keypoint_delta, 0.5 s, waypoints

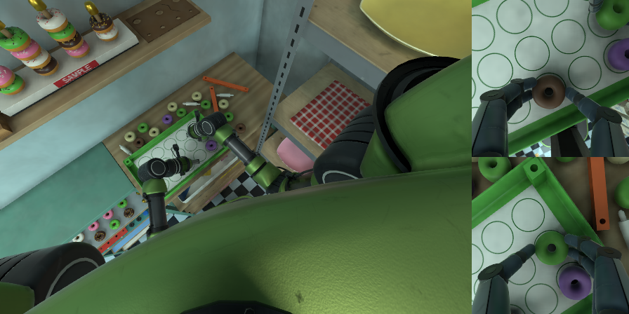R -165 813 403, -7 94 35, 98 0 20, 46, tips 0 -31 145, 12 30 146, -12 33 146. L -225 815 253, -7 94 34, 98 0 20, 45, tips 0 31 145, 12 -29 146, -12 -33 147. Base. Camera 848, 0 94 33, 100 0 0

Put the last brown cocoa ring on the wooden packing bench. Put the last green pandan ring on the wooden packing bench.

R556462555531500515504500489t500507498i500495499m500491499 L459462577464499502501499487t500493499i500505499m500510499 B500500500
